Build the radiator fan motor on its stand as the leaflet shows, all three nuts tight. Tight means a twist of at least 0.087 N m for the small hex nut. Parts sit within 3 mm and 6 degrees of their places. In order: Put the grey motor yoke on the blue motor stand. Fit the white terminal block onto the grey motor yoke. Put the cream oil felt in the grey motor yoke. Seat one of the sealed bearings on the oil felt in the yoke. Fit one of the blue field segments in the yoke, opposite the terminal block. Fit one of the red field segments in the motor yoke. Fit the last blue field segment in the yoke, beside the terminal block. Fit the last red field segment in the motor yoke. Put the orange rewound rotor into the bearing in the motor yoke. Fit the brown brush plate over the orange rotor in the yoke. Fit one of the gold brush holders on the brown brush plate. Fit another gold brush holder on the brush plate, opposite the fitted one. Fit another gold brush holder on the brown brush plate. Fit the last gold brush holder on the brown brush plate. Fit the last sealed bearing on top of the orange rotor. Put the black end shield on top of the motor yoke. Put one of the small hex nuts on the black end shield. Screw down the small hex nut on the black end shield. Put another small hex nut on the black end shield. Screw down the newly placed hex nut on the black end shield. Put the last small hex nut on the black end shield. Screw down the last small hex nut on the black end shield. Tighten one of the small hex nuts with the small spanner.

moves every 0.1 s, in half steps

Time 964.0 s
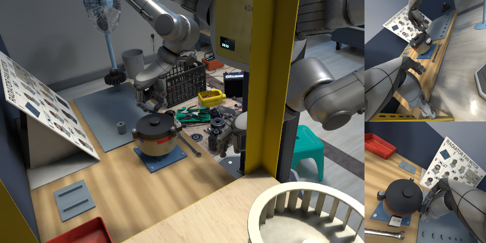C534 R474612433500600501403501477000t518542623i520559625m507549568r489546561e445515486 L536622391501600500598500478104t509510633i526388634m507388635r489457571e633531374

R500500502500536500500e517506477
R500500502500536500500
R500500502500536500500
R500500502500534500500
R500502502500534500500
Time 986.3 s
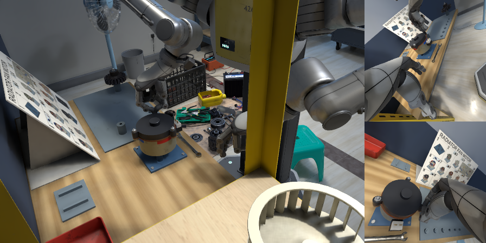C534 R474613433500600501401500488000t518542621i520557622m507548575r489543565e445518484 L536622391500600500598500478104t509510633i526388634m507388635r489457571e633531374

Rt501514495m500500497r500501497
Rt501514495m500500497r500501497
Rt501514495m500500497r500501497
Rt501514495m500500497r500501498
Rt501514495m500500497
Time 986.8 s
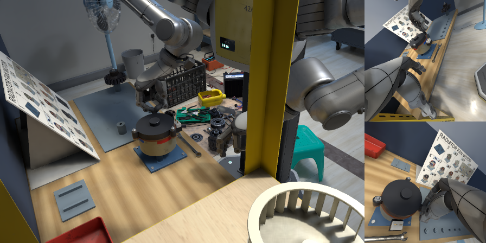C534 R474613433500600501401500488000t518542621i520557622m507548570r489545561e445518484 L536622391500600500598500478104t509510633i526388634m507388635r489457571e633531374

Rt501513495m500500497r500502499
R500510500500504498500t501513494m500501498
R500510500500510498500t501513494
R500510502500512500500t501514495
R502510501502514500500t501514495i502488494
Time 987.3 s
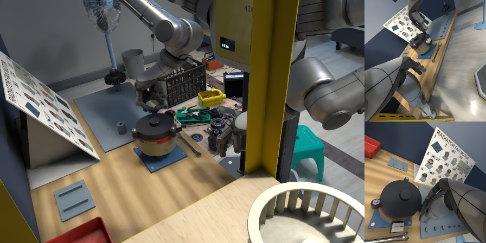C534 R474613433500600500400500495000t518542621i520557622m507549568r489547560e446519483 L536622391500600500598500478104t509510633i526388634m507388635r489457571e633531374

R502510501502514500500t501514495
R500510502500514500500t501514495i502487493
R500510500500514500500t501514495
R500510500500512498500t501514495
R500510502500510498500t501514494
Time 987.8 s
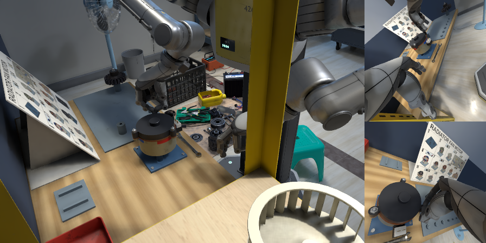C534 R474613433501600500400501508000t518541622i520557622m507549568r489547560e446520481 L536622391500600500598500478104t509510633i526388634m507388635r489457571e633531374

Rt501514494
Rt501514494
R501510504502500500500t501514494
Rt501514495
Rt501514495
Rt501514495
Rt501509497i502491496
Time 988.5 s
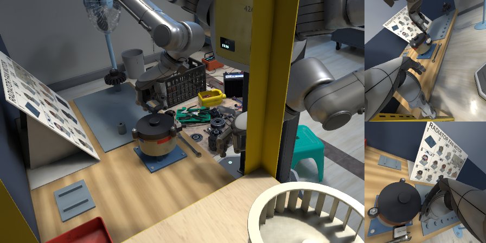C534 R474613433501600500400501509000t518542621i520557622m507549568r489547560e447520481 L536622391500600500598500478104t509510633i526388634m507388635r489457571e633531374

Rt500505499i501495498m500499501r500499501
Rt500502500i500498500m500499503r500499503
Rm500499505r500498504
R500508502
R503506503500504500500t500503500m499499503r500499503
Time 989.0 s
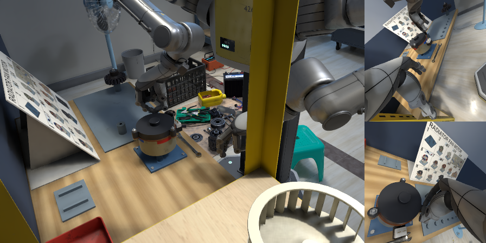C534 R474613433500600500400500509000t518541620i520557621m507548573r489545564e447520481 L535622391501600500598500478104t509510633i526388634m507388635r489457571e633531374

R503504503500508500500t500504500m499499502
R502504501502510500500
R502504501503512497500r500500501
R502504501503514497500t500504500m500499499
R502504501502514500500t500504500
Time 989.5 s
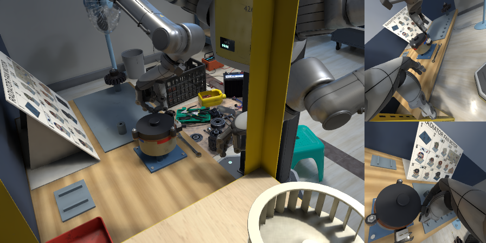C534 R474613433500600499402501521000t518541621i520557622m507548576r489544566e447521480 L536622391500600500598500478104t509510633i526388634m507388635r489457571e633531374

R504506501502512500500t500504500
R504506501501512498500t500504500
R502504501501510498500t500504500
Rt500504500
Rt500504500
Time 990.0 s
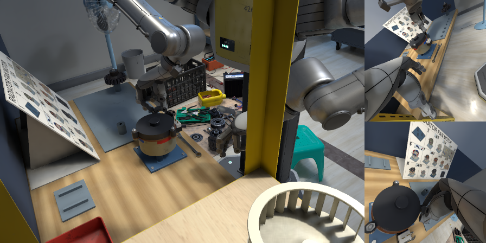C534 R474613433500600499405500530000t518541621i520558622m507548576r489544567e448522479 L535622391501600500598500478104t509510633i526388634m507388635r489457571e633531374

Rt500504500
Rt500504500
Rt500504500
Rt500504500
Rt500504500
R502506500
hold
Rt500504500
Rt500504500
Rt500504500
hold
hold
Rt500504500
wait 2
R502502501
R502498501
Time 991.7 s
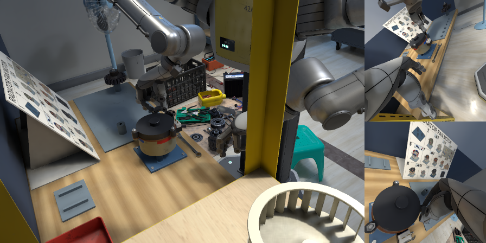C534 R474613433500600499405500530000t518541621i520558622m507548576r489544567e448522479 L536622391501600500598500478104t509510633i526388634m507388635r489457571e633531374

R504496499
R504496499
hold
hold
Rt500503499i500495499
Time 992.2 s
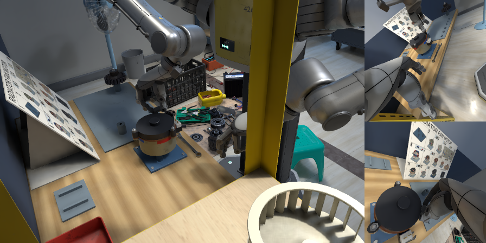C534 R474613432500600500405500530000t518543622i520558623m507548576r489544567e448522478 L535622391501600500598500478104t509510633i526388634m507388635r489457571e634531374

hold
R501498504500500500500t500504499
Rt500505498i501494497r500500499
Rt500506498m500500498
Rt500507498i501493497
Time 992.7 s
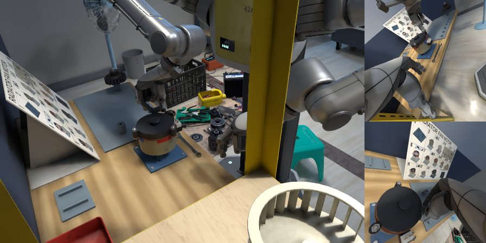C534 R474613432500600500405500530000t518543622i520556623m507547574r489544566e448522478 L536622391500600500598500478104t509510633i526388634m507388635r489457571e634531374

R501498504500500500500t500507497m500500498r500501499
Rt500508497i501493497m500500498r500501498
Rt501509496i502492496
Rt501510496i502491495m500500498
Rt501510496r500500499
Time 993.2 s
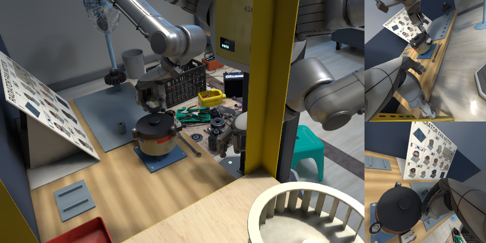C534 R474613432499600500405499530000t519544622i522554623m507548571r489545564e448522478 L536622391501600500598500478104t509510633i526388634m507388635r489457571e633531374

Rt500505498i499495497
Rt500499500i498500500m500500501r500500501
Ri499501500r500500501
R501498506t500498500i500502500
Rt500498500
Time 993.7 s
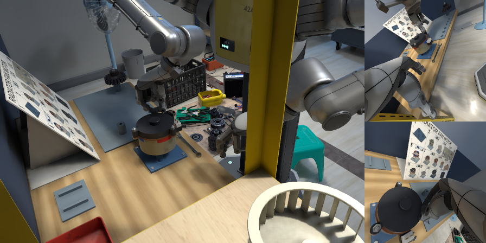C534 R474613432499600500405499530000t518543622i520555622m507547572r489545564e448522478 L536622391501600500598500478104t509510633i526388634m507388635r489457571e633531374

Rt499497500i499503500
Rt499495500i498508500m500500501r500500501
Rt499491500i498514501m500500502r500499504
Rt499492500i498515501m500500506r500499505
Rt499495501i498513502m500500506r500499505
Ri499503501m500500505r500499503
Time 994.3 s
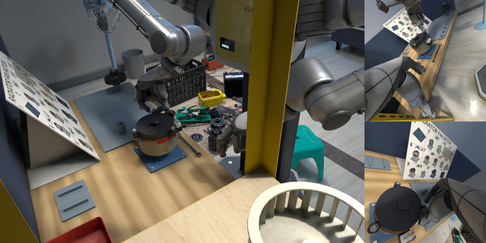C534 R474613432499600500405499530009t517534621i518571623m507547577r489544569e448522478 L536622391500600500598500478104t509510633i526388634m507388635r489457571e633531374

Ri500498501
hold
Rm499500501r500500501
R499496504
R500492508500500498500
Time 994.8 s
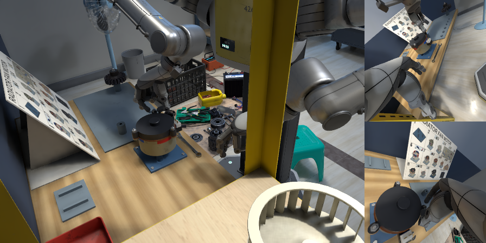C534 R474612432500600500405500530009t517533622i518569624m507547580r489543571e448522478 L536622391501600500598500478104t509510633i526388634m507388635r489457571e633531374

R500492508
hold
hold
hold
R501498504
R501496504500498500500 L501498504
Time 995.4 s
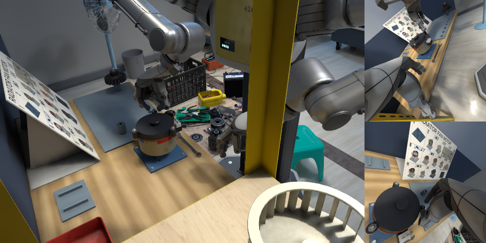C534 R474612433500600500405500530009t517533623i518569624m506547580r489543571e448521479 L536622391500600500598500478104t509510633i526388634m507388635r489457571e633531374

R499486502500496500500 L509500504
R499478502500496500500 L517500502500502500500
R501476504500494500500 L523500502
R503480503500492500500 L528500503500502500500
R506486499500488500500 L530500503
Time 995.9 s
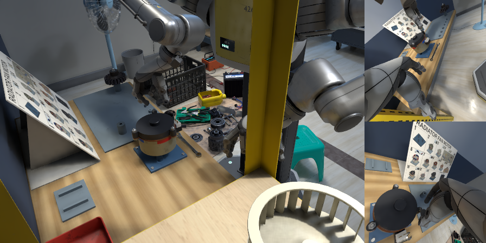C534 R474607433500600500403500525009t517533623i518569624m506547580r489543571e448518481 L540623391500600500597500477104t509510633i526388634m507388635r489457571e639533376

R509490496500484500500 L529500501500502500500
R516492492500482500500 L531502500500504500500
R522492488500482500500 L533502500
R527494485500480500500 L533502502500502498500
R532494482500480500500 L535502501500504498500
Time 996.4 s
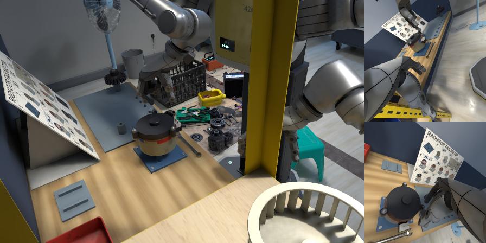C534 R479605430500600501400500508009t517533623i518569624m506547580r489543571e450516480 L549624391501600500597500475104t509510633i526388634m507388635r489457571e648535382

R536494479500480498500 L535502500500504500500
R537494476498480499500 L535502500
R539496476498478500500 L535502500500502500500
R537498476500478500500 L535502500500504500500
R536500479500478500500 L535502500
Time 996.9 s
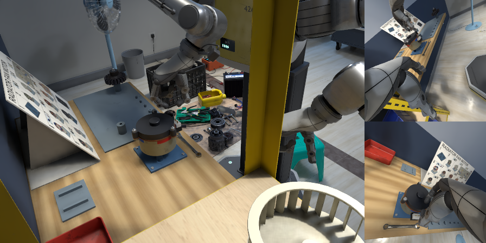C534 R490604422500600501401500488009t517533623i518569624m506547580r489543571e456516474 L559625390500600500596500471104t509510633i526388634m507388635r489457571e658537390

R536500479500480502500 L533500500500502498500
R538502478503482503500 L531500500
R540504478503482505500 L529502501500502500500e515494519
R539510476503482505500 L527502501
R539514476505484505500 L525502500500502500500
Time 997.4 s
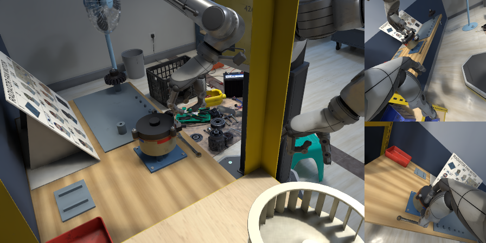C534 R500606415496600504405498470009t517533623i518569624m506547580r489543571e465517467 L568626389500600500595500470104t509510633i526388634m507388635r489457571e664537397

R537518476505484505500 L521500501500504500500
R534520479506482507500 L517500502
R527520483504482507500 L509500502
R520520489503484505500
R511522495503488503500
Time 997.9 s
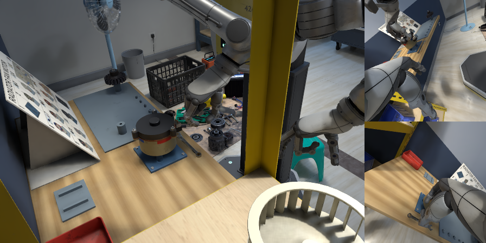C534 R508611409489599509411494455009t517533623i518569624m506547580r489543571e475521460 L571626389500600501595500468104t509510633i526388634m507388635r489457571e666537400

R504524501502490501500
R499526504
R494530508 L501498504
R492532508498498500500
R490532509
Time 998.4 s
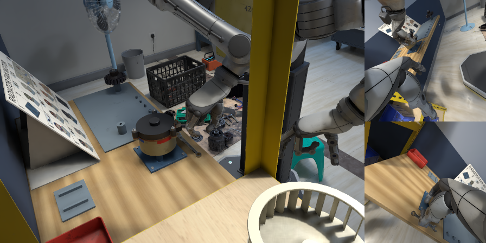C534 R508620410487599510413494451009t517533623i518569624m506547580r489543571e475525458 L571626389500600500595500468104t509510633i526388634m507388635r489457571e666537400

R488532509
R489530507
R491528506
R494526508500498500500
R496524507
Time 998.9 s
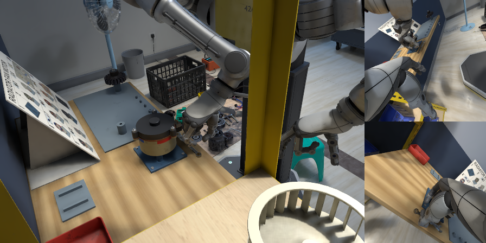C534 R505628411487599509414494450009t517533623i518569624m506547580r489543571e473530456 L571626389500600500595500468104t509510633i526388634m507388635r489457571e666537400

R495524505500500500500
R495522505
R497518505
R499510504
hold
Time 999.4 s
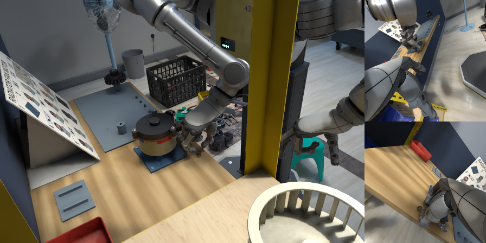C534 R504634412487599510414494450009t517533623i518569624m506547580r489543571e473534455 L571626389500600500595500468104t509510633i526388634m507388635r489457571e666537400

hold
hold
R499500502
R498502500
R500506500
R500508502
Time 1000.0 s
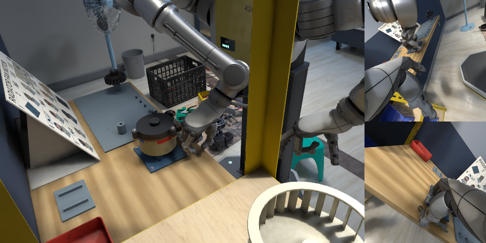C534 R504635411487599510414494450009t517533623i518569624m506547580r489543571e473535455 L571626389500600500595500468104t509510633i526388634m507388635r489457571e666537400

R500508502
R502508501
R502508501
R500508502
hold
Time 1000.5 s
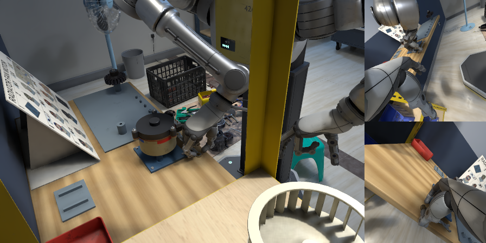C534 R504638411487599510414494450009t517533623i518569624m506547580r489543571e474537454 L571626389500600500595500468104t509510633i526388634m507388635r489457571e666537400

hold
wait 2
R500500502
hold
hold
R501500504
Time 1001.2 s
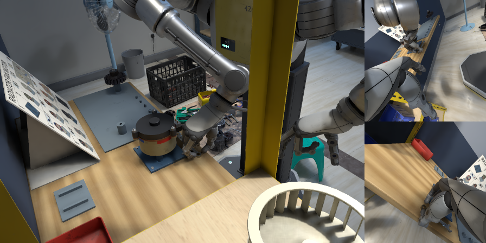C534 R504638411487599510414494450009t517533623i518569624m506547580r489543571e474537454 L571626389500600500595500468104t509510633i526388634m507388635r489457571e666537400

hold
hold
R499500502
hold
R500500502
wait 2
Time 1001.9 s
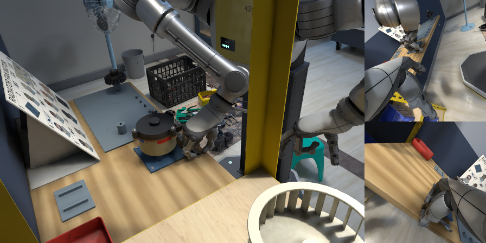C534 R504639411487599510414494450009t517533623i518569624m506547580r489543571e474538454 L571626389500600500595500468104t509510633i526388634m507388635r489457571e666537400

Rt500501500i500499500
Rt501504500i501495500
Rt501505500i501494500
Rt501505500i501494500
Rt501506500i500494500
R499500502t500501499i500498499
Rt500504498i500496497m500500499r500500499
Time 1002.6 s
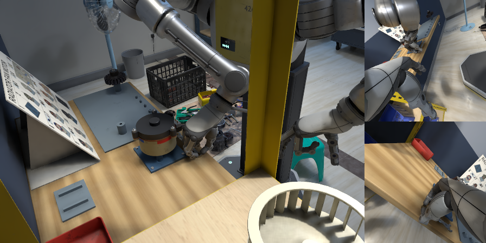C534 R504639411487599510414494450001t518538623i519563625m506547580r489543571e474538454 L571626389500600500595500468104t509510633i526388634m507388635r489457571e666537400

Rt500505498i501495497m500500496r500500497
hold
Rm500500497r500500497
Rm500500497r500500497
Rm500500497r500500497
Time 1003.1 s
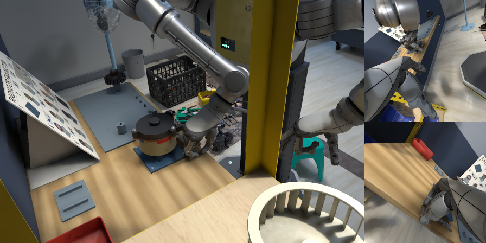C534 R504639411487599510414494450001t518538622i519562623m506547575r489544567e474538454 L571626389500600500595500468104t509510633i526388634m507388635r489457571e666537400

hold
Rm500500497r500501497
hold
Rm500500497r500501498
Rm500501498r500501498
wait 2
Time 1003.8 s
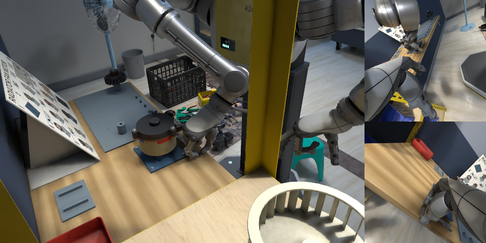C534 R504639411487599510414494450001t518538622i519562623m507548570r489545562e474538454 L571626389500600500595500468104t509510633i526388634m507388635r489457571e666537400

R504500499
R507500494
R508500492
R510500491
R512500491
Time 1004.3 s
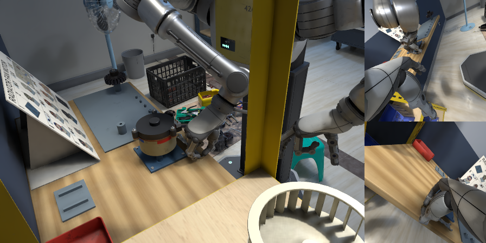C534 R506639409487599510414494450001t518538622i519563623m507548570r489545562e476538453 L571626389500600500595500468104t509510633i526388634m507388635r489457571e666537400

R512498491
R512498489
R512498489
R512498489
R510498489
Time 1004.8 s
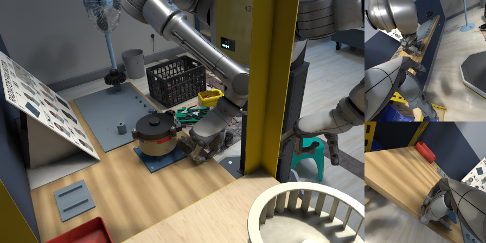C534 R509639406487599510414494450001t518538622i519563624m507548570r489545562e479539452 L571626389500600500595500468104t509510633i526388634m507388635r489457571e666537400

R510500491
R510500491
R511500493
R509500494t500505498
hold
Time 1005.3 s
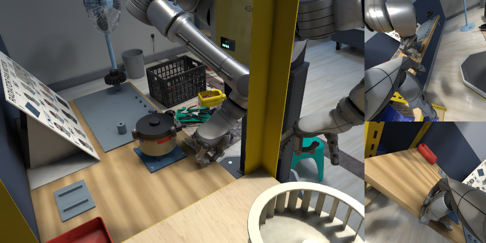C534 R511639403487599510414494450001t518538622i519563624m507548570r489545562e481540450 L571626389500600500595500468104t509510633i526388634m507388635r489457571e666537400

hold
hold
Rt500503499i500498499
Rt500500501i500499500
Rt500499500i500501500
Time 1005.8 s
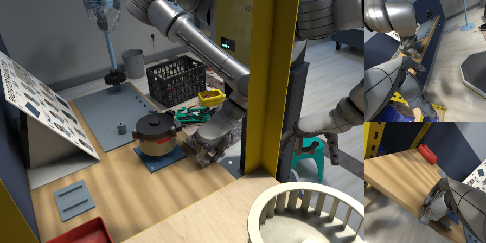C534 R512639403487599509414494450001t518538622i519563624m507548570r489545562e482540450 L571626389500600500595500468104t509510633i526388634m507388635r489457571e666537400

hold
Rt500498500i500502500
Ri500502500
Rt499496500i499504500
hold
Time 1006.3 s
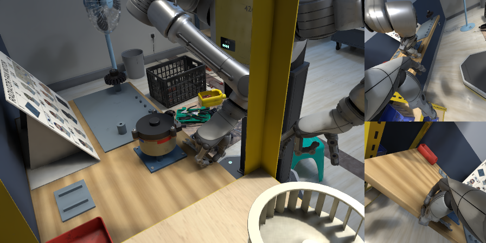C534 R512639403487599510414494450006t517535623i518567624m507548570r489545562e481541450 L571626389500600500595500468104t509510633i526388634m507388635r489457571e666537400

Rm500499503r500499503
Rm500499506r500499506
Rm500499508r500499506
Rm500500506r500499506
R499498504m500499503
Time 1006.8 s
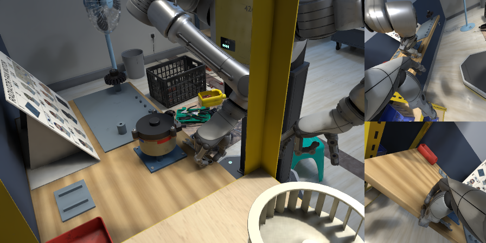C534 R512639403487599510414494450008t517533622i518568624m507547578r489544569e481541450 L571626389500600500595500468104t509510633i526388634m507388635r489457571e666537400

R498494507m500500502
R497492511m500500502r500500501
R495492514498500499500m500501502
R493494514497500497500
R491494515497498495500
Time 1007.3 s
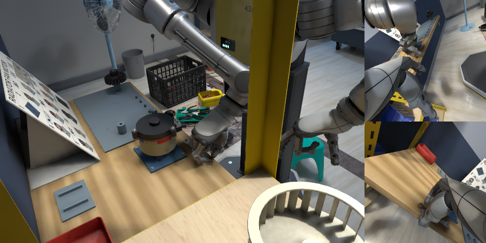C534 R510637405489599508414494450008t517533622i518568624m507547580r489543571e479539452 L571626389500600500595500468104t509510633i526388634m507388635r489457571e666537400

R489494515496498493500
R490496517496500493500
R490498519496500493500
R492498518496498493500
R492498516496498493500
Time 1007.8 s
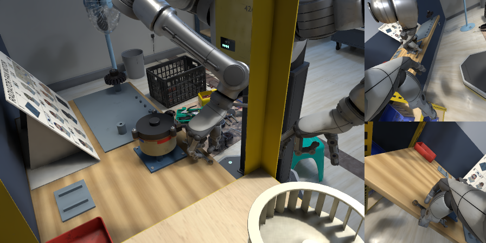C534 R508637409496600504414498449008t517533622i518568624m507547580r489543571e472537455 L571626389500600501595500468104t509510633i526388634m507388635r489457571e666537400

R492498516496498493500
R491498515497500495500
R493498514497500497500
R495498512497500497500
hold
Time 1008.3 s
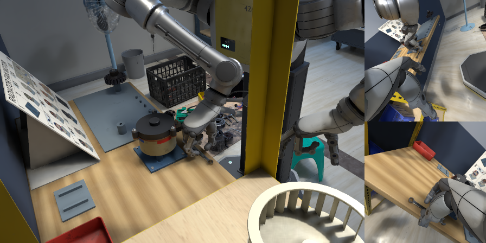C534 R506637412500600501414501448008t517533622i518568624m507547580r489543571e467536458 L571626389500600500595500468104t509510633i526388634m507388635r489457571e666537400

hold
hold
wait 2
R499500504
R499504502
R500506502
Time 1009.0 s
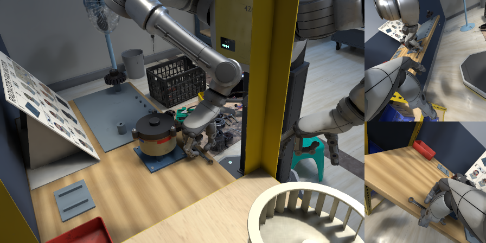C534 R506638412500600501414501448008t517533622i518568624m507547580r489543571e466537458 L571626389500600500595500468104t509510633i526388634m507388635r489457571e666537400

R500504502
hold
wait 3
R500500502
R500502502
hold
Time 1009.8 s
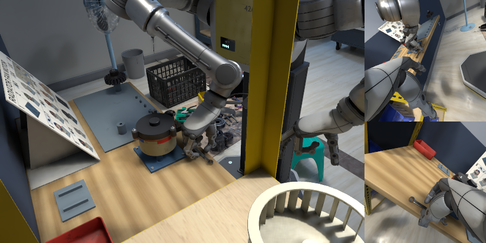C534 R506639412500600501414501448008t517533622i518568624m507547580r489543571e467537458 L571626389500600500595500468104t509510633i526388634m507388635r489457571e666537400

R501500504
R501500504
hold
R500500502
R500502502
hold
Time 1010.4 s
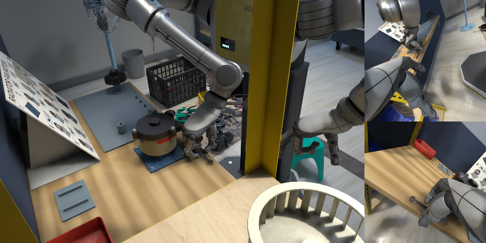C534 R506639412500600501414501448008t517533622i518568624m507547580r489543571e467538458 L571626389500600500595500468104t509510633i526388634m507388635r489457571e666537400

hold
R501500504
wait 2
R499500502t501504500i501497500
Rt501505500i501495500
Rt501505500
Rt501505500i500496501
Rt501505500i500496501
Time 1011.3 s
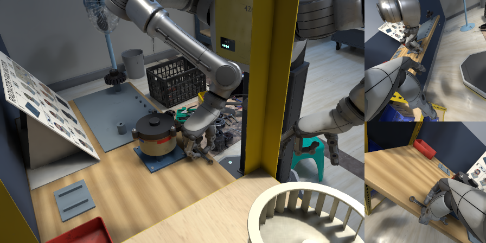C534 R506639412500600501414501448001t518539623i519564623m507547580r489543571e467538458 L571626389500600500595500468104t509510633i526388634m507388635r489457571e666537400

Rt501505500i500496501
Rt500501500i500499500
Rt500504498i500496498m500500499
Rt501505497i501495497m500500497r500500497
Rt501506498i501494498m500500496
Rr500500497
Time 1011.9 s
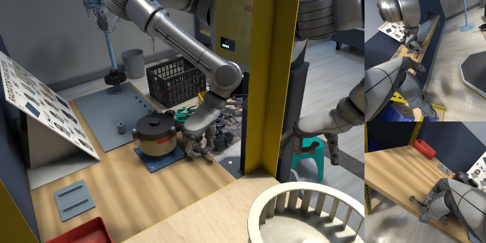C534 R506639412500600501414501448000t518541622i519562624m507547577r489543568e467538458 L571626389500600500595500468104t509510633i526388634m507388635r489457571e666537400

Rm500500497r500501497
hold
hold
hold
hold
R501500504
hold
hold
R500500502
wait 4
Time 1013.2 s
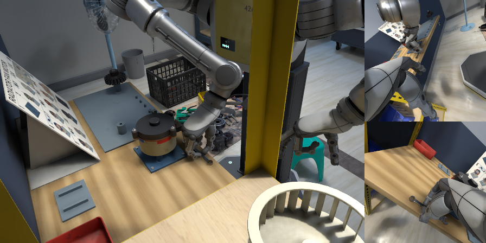C534 R506639412500600501414501448000t518541623i519562624m507547574r489544566e467538458 L571626389500600500595500468104t509510633i526388634m507388635r489457571e666537400

R500496502
R500492502
R500490502
R499488502t501507497i501494497m500500498r500500499
R499488502t501505498i501495497
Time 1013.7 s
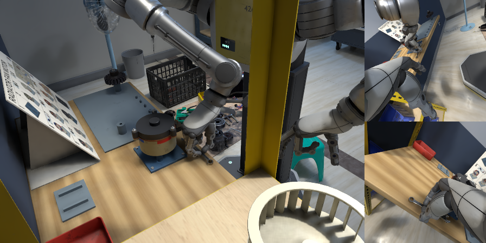C534 R506637412500600501414501448000t518542622i519561624m507547573r489545565e466537458 L571626389500600500595500468104t509510633i526388634m507388635r489457571e666537400

R500488502
R500490502
R499490502
R499490502
R501490504
